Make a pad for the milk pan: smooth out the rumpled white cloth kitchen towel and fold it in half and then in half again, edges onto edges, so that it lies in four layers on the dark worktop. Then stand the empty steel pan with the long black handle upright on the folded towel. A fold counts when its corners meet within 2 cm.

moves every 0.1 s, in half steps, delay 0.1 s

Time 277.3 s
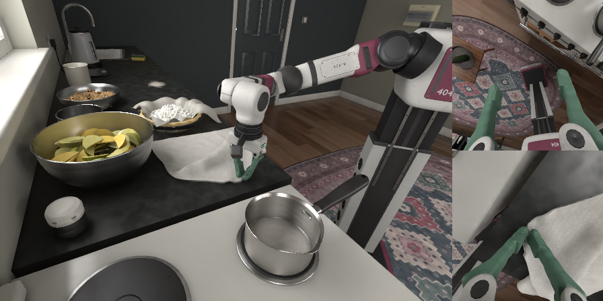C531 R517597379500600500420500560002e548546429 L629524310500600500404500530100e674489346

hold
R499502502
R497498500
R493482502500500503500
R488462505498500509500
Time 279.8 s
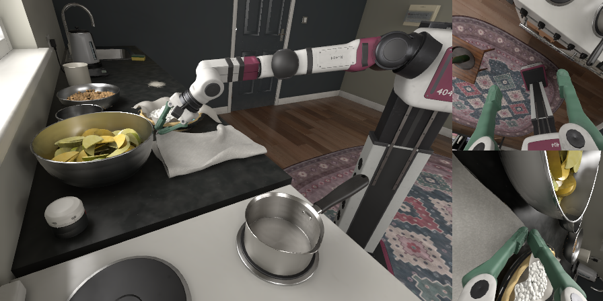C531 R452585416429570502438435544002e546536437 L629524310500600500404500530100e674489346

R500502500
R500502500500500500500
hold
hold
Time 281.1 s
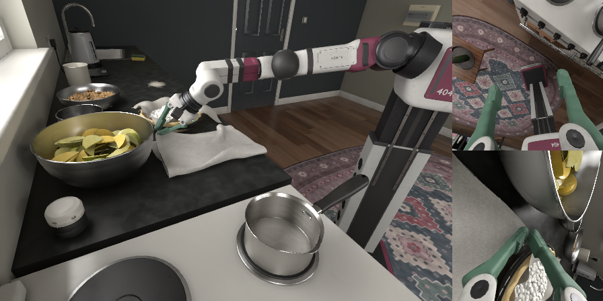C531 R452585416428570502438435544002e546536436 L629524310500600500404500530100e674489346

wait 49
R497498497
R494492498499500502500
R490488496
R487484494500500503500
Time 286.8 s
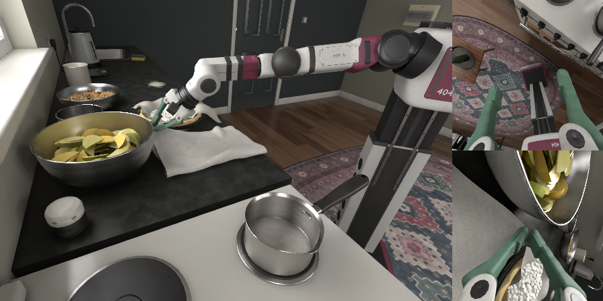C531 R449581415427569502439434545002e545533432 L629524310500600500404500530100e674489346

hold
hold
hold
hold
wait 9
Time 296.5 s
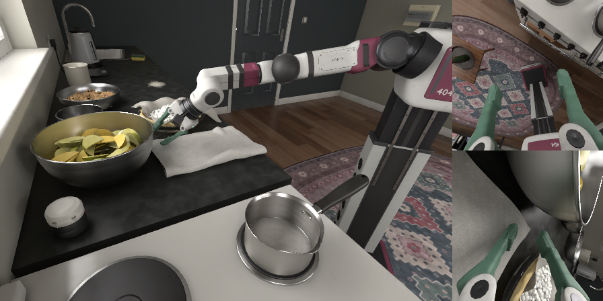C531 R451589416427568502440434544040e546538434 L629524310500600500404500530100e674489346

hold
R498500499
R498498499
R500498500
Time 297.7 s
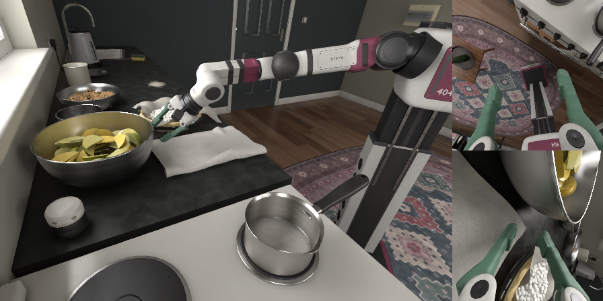C531 R452585416427569502439434545040e546537437 L629524310500600500404500530100e674489346

R535460512486514485500
R552462519483522474500
R567468524478532465500
R576478529477540459500
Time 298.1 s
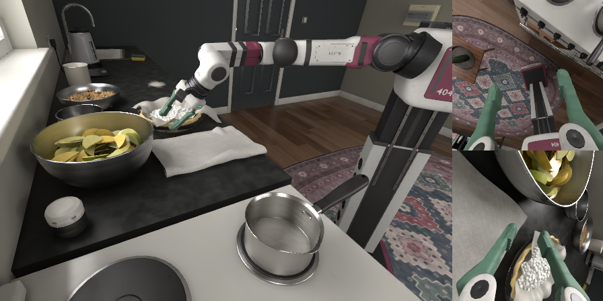C531 R461576419438578503438449560040e546529446 L629524310500600500404500530100e674489346

R576488532485546460500
R573498532492552461500
R572508534496554459500
R570512535500554460500
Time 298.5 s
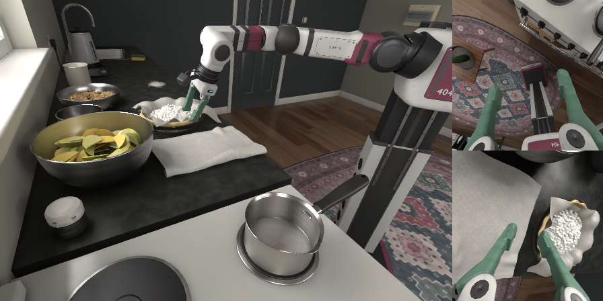C531 R477574426466593511453472584040e547520450 L629524310500600500404500530100e674489346

R569514537502556462500
R571516541500556463500
R575524545499556465500
R576530550498556466500
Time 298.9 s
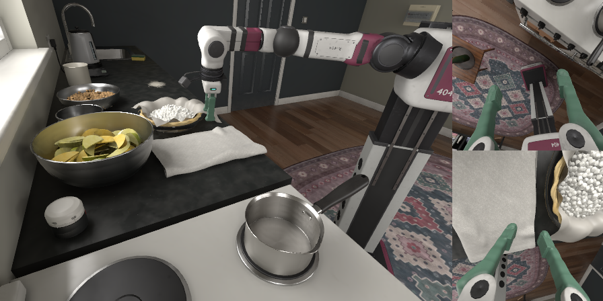C531 R492577434499598519485482597040e546521448 L629524310500600500404500530100e674489346

R571532552498556469500
R560530547498550475500
R545522534497536482500
R528514519498520487500
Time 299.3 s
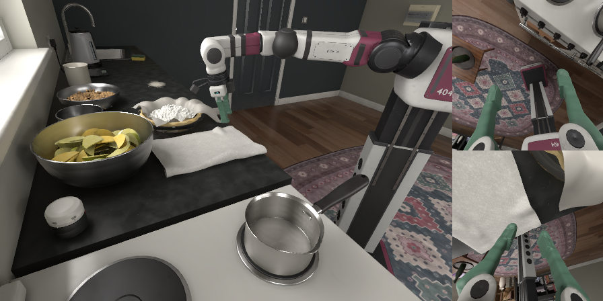C531 R505582443523596513517483597040e548523454 L629524310500600500404500530100e674489346

R512506508500508494500
hold
hold
hold
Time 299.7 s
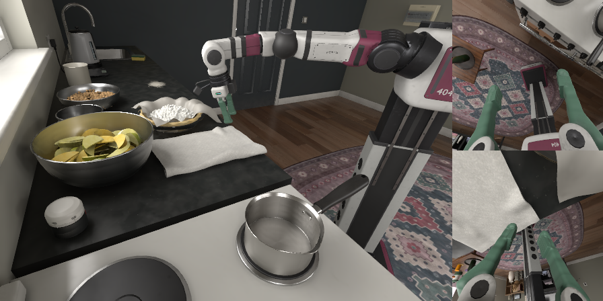C531 R508584446529595510525483595040e549524456 L629524310500600500404500530100e674489346

R505514504493498502500
R509526508483494504500
R512538513476490506500
R514544515472490507500
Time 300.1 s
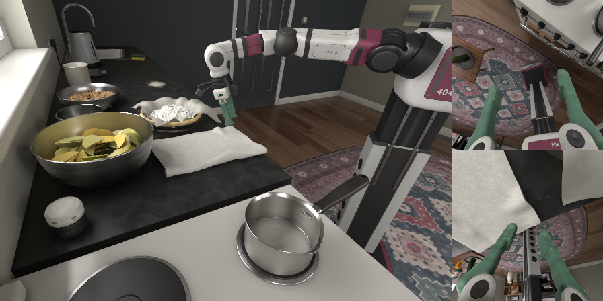C531 R510587447527596503522491597040e550523460 L629524310500600500404500530100e674489346

R511542509475492507500
R505536504482494505500
R500528500486496504500
R498520499490498502500
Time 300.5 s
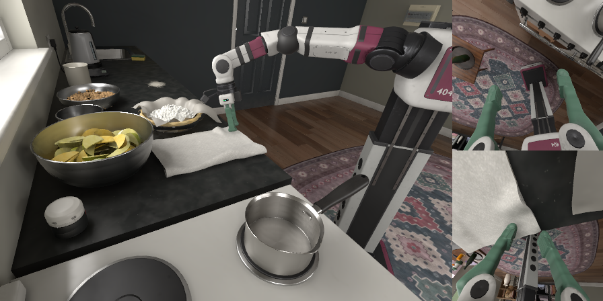C531 R512595449523597489516508598040e553522468 L629524310500600500404500530100e674489346

R498512499
hold
hold
hold
R498508499500500500490
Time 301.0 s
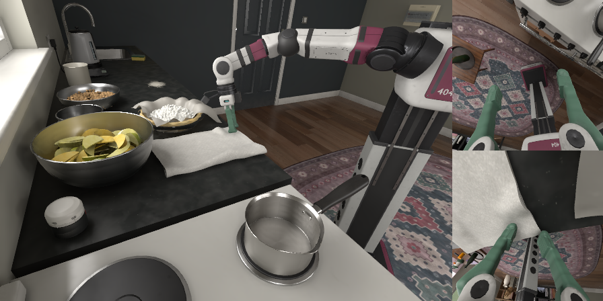C531 R512596449522596486516511598040e554524469 L629524310500600500404500530100e674489346

R497508497500500500490
R497508495500500500490
R497508492500500500490
R497506492500500500490
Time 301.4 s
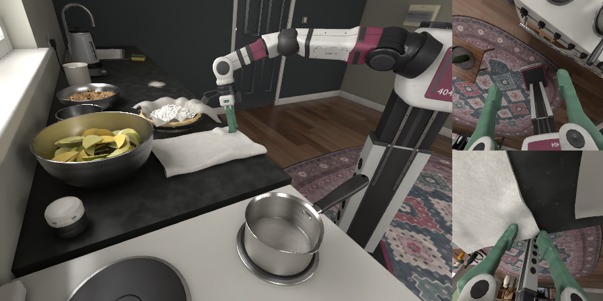C531 R512596448522597486515511598036e554524469 L629524310500600500404500530100e674489346

R498506490500500500490
R498506490501500498490
R498506493501500498490
R497506495500500500491
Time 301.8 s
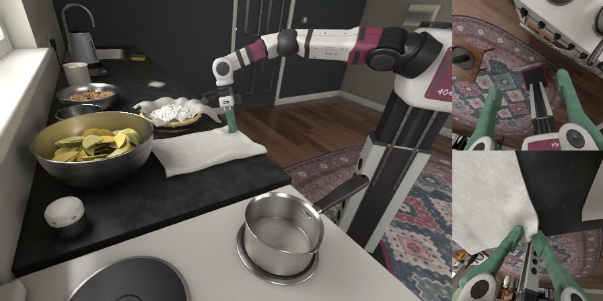C531 R511596446522597486515511598018e554525468 L629524310500600500404500530100e674489346

R498504496500500500493
R498504499
R497504500501500498497
hold
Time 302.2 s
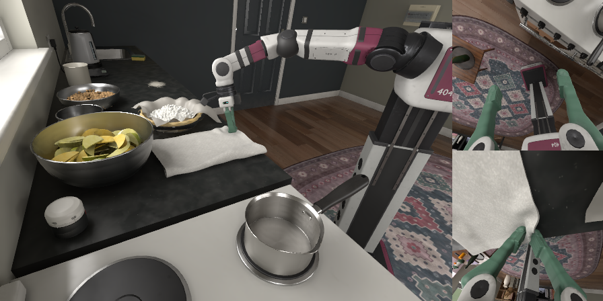C531 R511597445522596486515511598007e553525468 L629524310500600500404500530100e674489346

hold
R497498497506502500500
R494488498510502498500
R489474498520504496500
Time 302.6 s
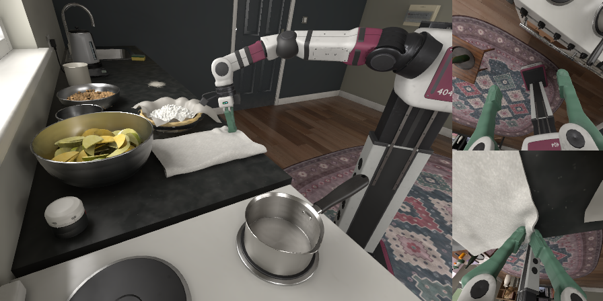C531 R511596445522597487516509598006e553525467 L629524310500600500404500530100e674489346

R483462495527508497500
R477456493530512499500
R474460493530514502500
R478470494523512504500
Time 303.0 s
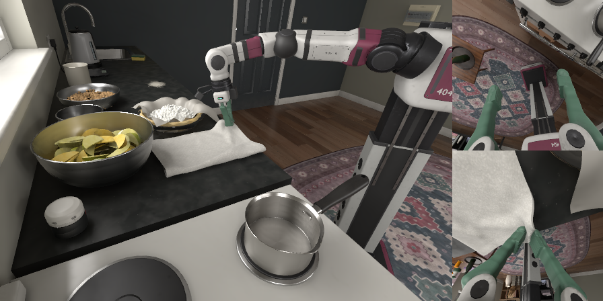C531 R507588444524597503522492597006e550524460 L629524310500600500404500530100e674489346

R486482495513510503500
R493492499506504502500
hold
hold
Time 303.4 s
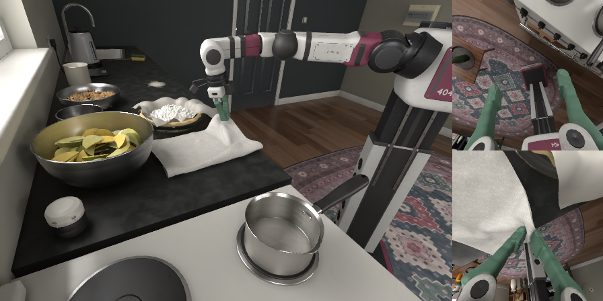C531 R504583443523597512529481594005e548524454 L629524310500600500404500530100e674489346

R500502500500500500500
hold
hold
hold
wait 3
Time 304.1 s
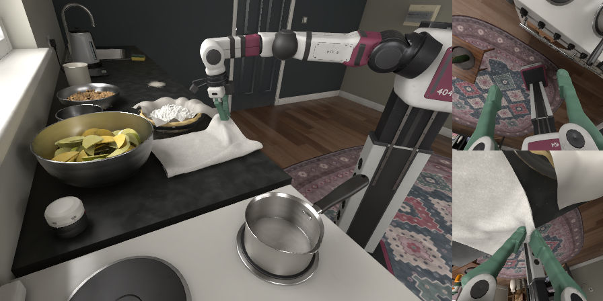C531 R504583443522597513528481594005e548524454 L629524310500600500404500530100e674489346

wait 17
R498502499502502501500
R491496495502508507500
R481490488502516513500
R467480479506530521500
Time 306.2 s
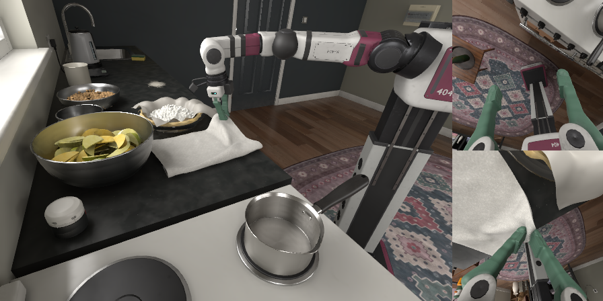C531 R502582442520597513533481592005e548524454 L629524310500600500404500530100e674489346

R453472472508540531500
R445470468507546535500
R444474467504548538505
R445484468495548539500
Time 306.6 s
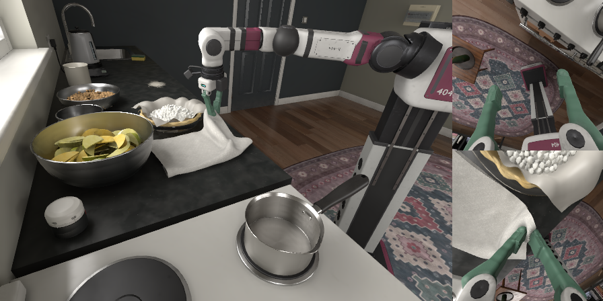C531 R492576436501599514564488576005e547521450 L629524310500600500404500530100e674489346

R445492468487546539500
R444498470481544539500
R444500470480544538500
R444504470477544538500
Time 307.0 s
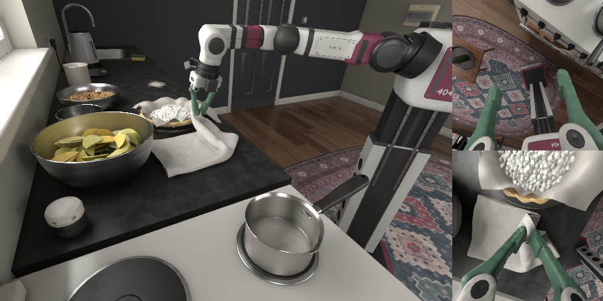C531 R480574429477597509586516549005e547520450 L629524310500600500404500530100e674489346

R445508468477544538500
R445514468474544539500
R443520468470542537500
R443526468467540535500
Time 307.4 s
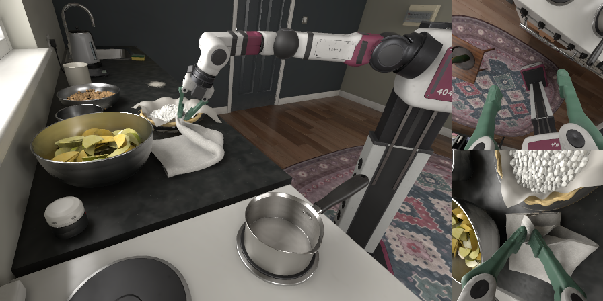C531 R470575424455589504588543518005e547523449 L629524310500600500404500530100e674489346

R446528471468538533500
R450530475473530527500
R458530479480522523500
R472526483487516515500
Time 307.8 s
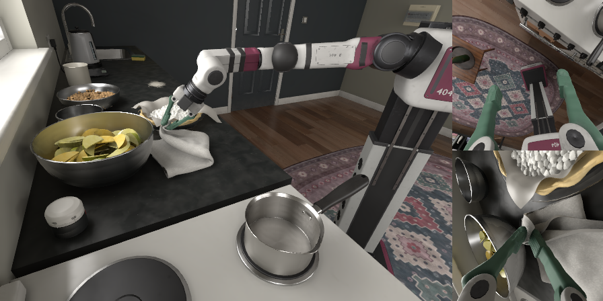C531 R457582417435576500574564479004e546532443 L629524310500600500404500530100e674489346

R485518490493508508500
R493510496499502504500
hold
hold
